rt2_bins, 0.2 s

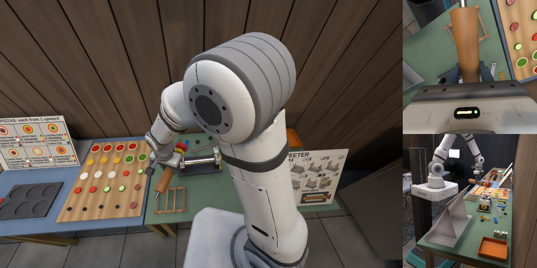R 279 362 202, 1 0 -100, 12 99 0, 43. Base. Camera -1 165 810, 64 13 -76, 20 -98 0

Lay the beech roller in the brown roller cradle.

0 104 146 100 128 129 165 178 128 128 128
